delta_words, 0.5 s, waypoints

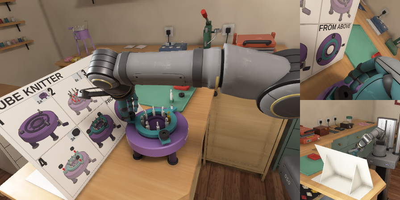R -93 301 426, 0 100 0, 18 0 98, 37, tips 13 15 104, 18 64 106, 4 64 105. Base. Camera 425, -6 52 85, 99 11 0

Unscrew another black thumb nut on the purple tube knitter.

R right 0 tipaway 0 close 15t500507500i500490500m500492500 B500500500
